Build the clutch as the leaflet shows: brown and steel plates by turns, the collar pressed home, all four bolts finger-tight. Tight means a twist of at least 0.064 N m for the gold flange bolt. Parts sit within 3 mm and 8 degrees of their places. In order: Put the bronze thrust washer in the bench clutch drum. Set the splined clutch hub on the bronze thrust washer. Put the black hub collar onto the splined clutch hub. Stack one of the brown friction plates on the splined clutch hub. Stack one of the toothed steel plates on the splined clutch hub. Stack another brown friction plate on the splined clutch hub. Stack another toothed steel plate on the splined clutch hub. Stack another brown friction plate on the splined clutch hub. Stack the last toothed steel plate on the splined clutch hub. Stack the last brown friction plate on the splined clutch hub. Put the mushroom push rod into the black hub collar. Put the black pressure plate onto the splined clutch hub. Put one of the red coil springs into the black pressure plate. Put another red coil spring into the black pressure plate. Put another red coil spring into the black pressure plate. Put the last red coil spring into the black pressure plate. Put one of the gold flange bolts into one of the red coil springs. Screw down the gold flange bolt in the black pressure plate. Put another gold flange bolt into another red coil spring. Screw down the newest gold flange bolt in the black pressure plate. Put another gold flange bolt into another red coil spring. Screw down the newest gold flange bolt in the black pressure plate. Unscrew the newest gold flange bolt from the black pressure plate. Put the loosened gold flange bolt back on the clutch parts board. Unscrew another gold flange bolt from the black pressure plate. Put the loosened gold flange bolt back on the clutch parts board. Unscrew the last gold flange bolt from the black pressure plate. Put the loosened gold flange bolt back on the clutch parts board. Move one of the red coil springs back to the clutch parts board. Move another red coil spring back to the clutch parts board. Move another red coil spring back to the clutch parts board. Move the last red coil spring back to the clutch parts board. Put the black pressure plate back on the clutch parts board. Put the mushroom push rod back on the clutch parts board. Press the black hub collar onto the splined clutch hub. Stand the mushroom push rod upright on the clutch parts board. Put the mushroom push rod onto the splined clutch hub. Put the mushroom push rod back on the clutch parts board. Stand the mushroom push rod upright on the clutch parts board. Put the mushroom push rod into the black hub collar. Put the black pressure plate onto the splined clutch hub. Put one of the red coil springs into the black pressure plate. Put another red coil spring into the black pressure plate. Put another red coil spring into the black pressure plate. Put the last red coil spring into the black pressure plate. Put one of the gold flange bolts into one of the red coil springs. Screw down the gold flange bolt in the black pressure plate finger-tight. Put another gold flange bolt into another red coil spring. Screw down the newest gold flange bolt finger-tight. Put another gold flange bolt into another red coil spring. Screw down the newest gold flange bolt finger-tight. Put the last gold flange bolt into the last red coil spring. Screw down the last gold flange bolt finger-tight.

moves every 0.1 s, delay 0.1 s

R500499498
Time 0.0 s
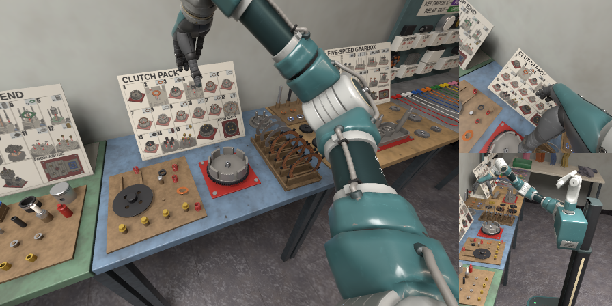C542 R479543370500600499455501589096t515488623i521606624m504606625r487607622l472604602e553545331 E472542

Rm500498500
Ri498500500m500481499r500489501l500498501
Ri496500500m500456485r500458494l502476507
R499500499i495500500m502446462r502437467l506446496
Rm502460457r503451448l507440468
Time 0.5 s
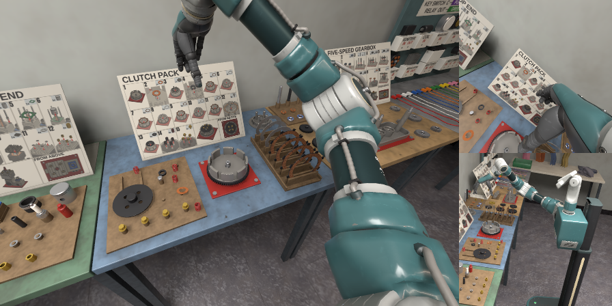C542 R479543370500600499455501589085t515488623i518605624m504571617r487576620l473588608e553545331 E472542

Ri498500500m502483470l505463455
Rl501490466
Rm500499494l500500486
Rm500500495r500500495l500501494
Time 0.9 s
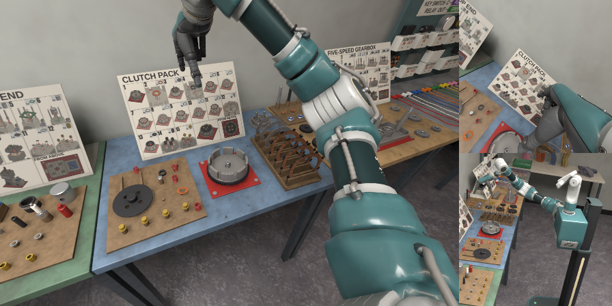C542 R479543370500600499455501589071t515488623i515605624m506543579r490540571l479538566e553545331 E472542

R500498498
R500494498e500496500
R499489498e500490500
R499484498e501485500
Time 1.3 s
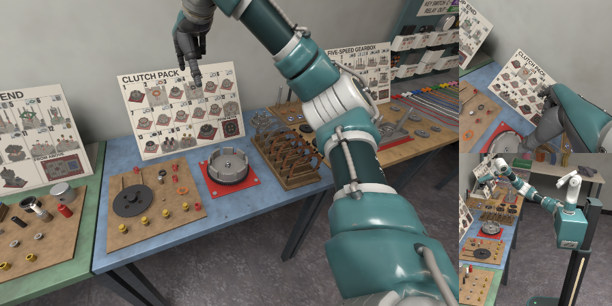C542 R479543370500600499455501589072t515488623i515606624m506543574r490540566l479539560e553544331 E472542

R499480498e501481500
R500476499e500479500
R500474499e499478500
R499475498e499478500
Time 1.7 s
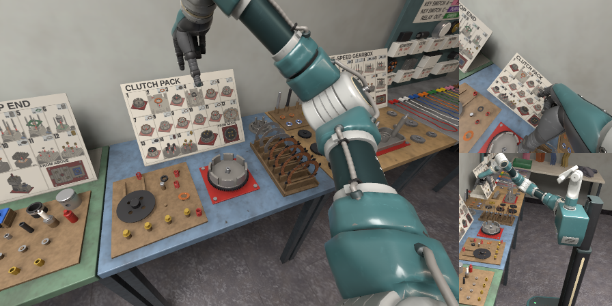C542 R479542370500600499455501589072t515488623i515606624m506543574r490540566l479539560e553544331 E472542

R499477498e500479500
R500478498e500480500
R500480498e501482500
R499480498e500481500
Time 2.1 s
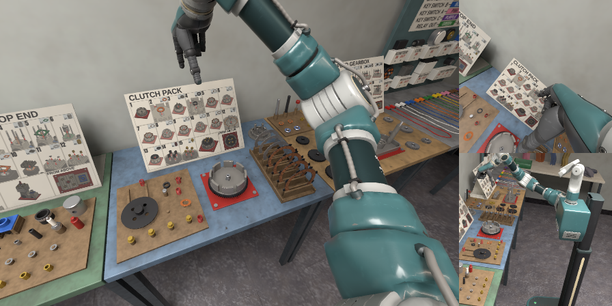C542 R479541370500600499455501589072t515488623i515606624m506543574r490540566l479539560e552543331 E472542

R499480499e500481500
R499480499e500482500
R500481498e501482500
R500481498e501482500
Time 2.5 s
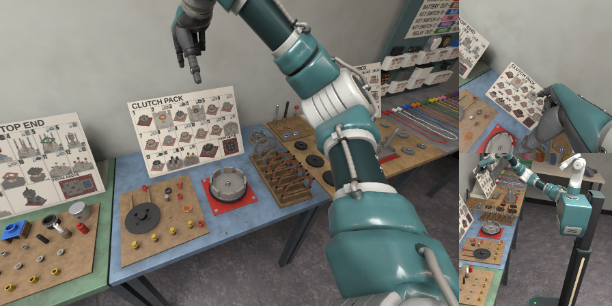C542 R479541370500600499455501589072t515488623i515606624m506543574r490540566l479539560e552543331 E472542

R500481498e501482500
R499481498e500483500
R499483498e500484500
R499484498e501486500
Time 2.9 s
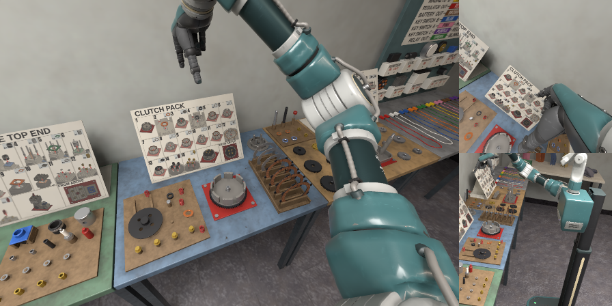C542 R479541370500600499455501589072t515488623i515606624m506543574r490540566l479539560e552542331 E472542

R500484498e501485500
R500483498e500485500
R500484498e501485500
R499483498e500484501
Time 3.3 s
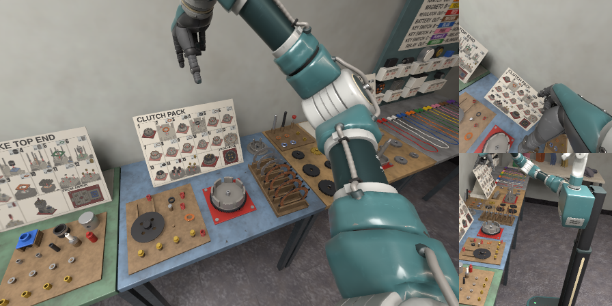C542 R479541370500600499455501589072t515488623i515606624m506543574r490540566l479539560e552542330 E472542

R499480498e500481501
R499477498e500479500
R499479498e501480500
R500481498e501481500
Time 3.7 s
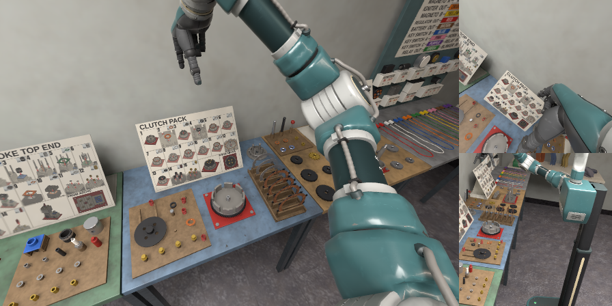C542 R479541370500600499455501589072t515488623i515606624m506543574r490540566l479539560e552543331 E472542

R500483499e502484500
R500487498e502487500
R499493498e502493500
hold
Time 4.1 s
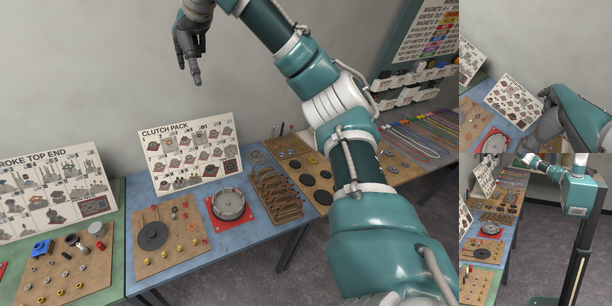C542 R479543370500600499455501589072t515488623i515606624m506543574r490540566l479539560e553544331 E472542

hold
hold
hold
hold
B505497498
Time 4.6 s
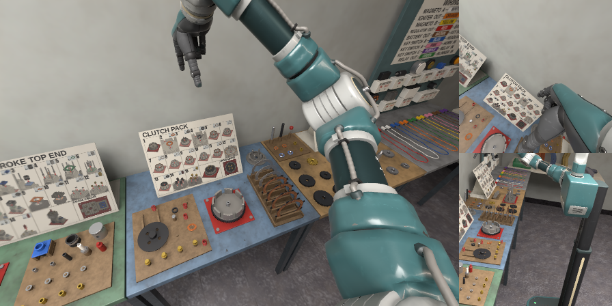C542 R479543370500600499455501589072t515488623i515606624m506543574r490540566l479539560e553544330 E472542

B515493493
B526487488
B535483484
B540480483
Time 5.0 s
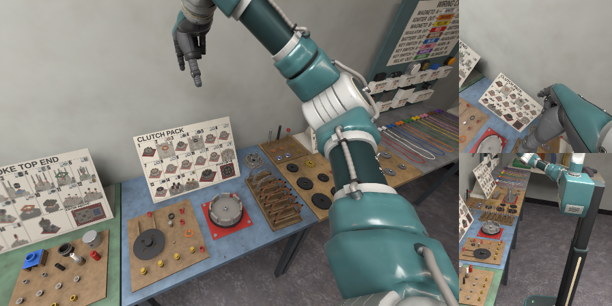C542 R479543371500600499455501589072t515488623i515606624m506543574r490540566l479539560e553545332 E472542

B540480482
B537482484
B530485486
B520490491
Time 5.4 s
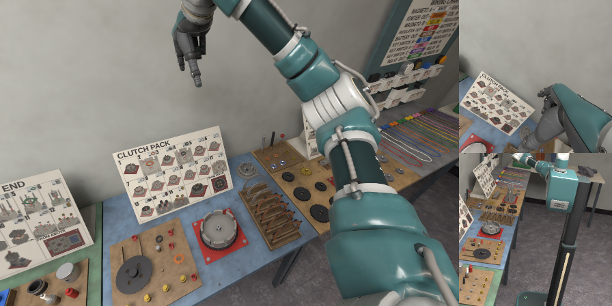C542 R479543369500600499455501589072t515488623i515606624m506543574r490540566l479539560e553544329 E472542

B509495496
hold
hold
hold
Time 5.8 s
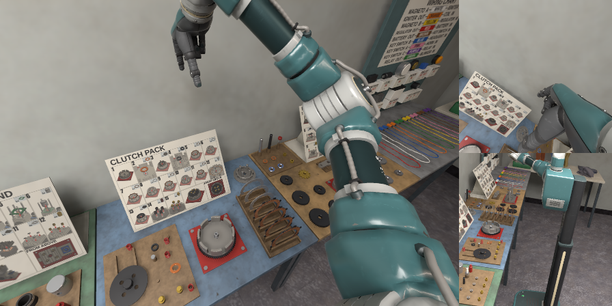C542 R479542369500600499455501589072t515488623i515606624m506543574r490540566l479539560e553544330 E472542

hold
hold
hold
hold
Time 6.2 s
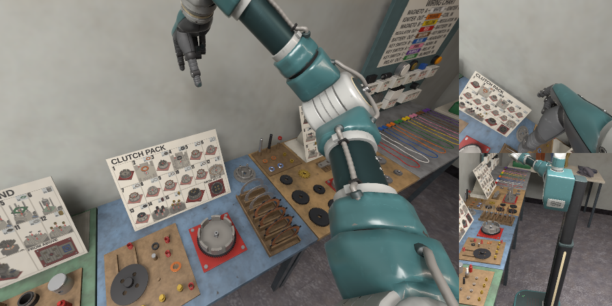C542 R479543370500600499455501589072t515488623i515606624m506543574r490540566l479539560e553544330 E472542

hold
E505504
E524517
E549534
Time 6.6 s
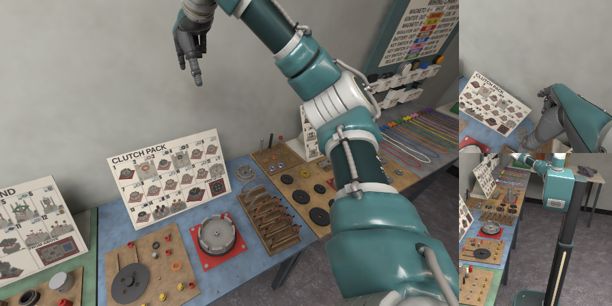C543 R483542371500600499457501590072t515488623i515606624m506543574r490540566l479539560e556544329 E474543

E565544
E559540
hold
hold
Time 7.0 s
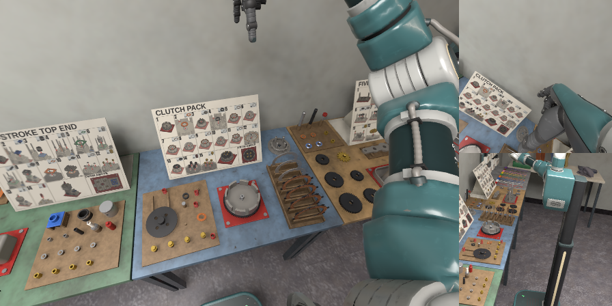C552 R515539373499600499479501598072t515488623i515606624m506543574r490540566l479539560e577541316 E487552

hold
R499500499
hold
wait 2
R493509489498502500500t500505501i500496501
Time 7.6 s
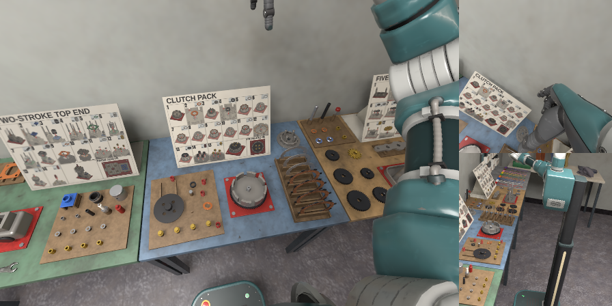C553 R521539373499600499482501598072t515488623i515606624m506543574r490540566l479539560e580540314 E489553

R487521481497505499500t500510502i500490502
R484534478497505499500t500512501i500489501
R483542479497504499500t500511499i500487496e508511497
R485546479497503499500t500510494i500489491e511510495
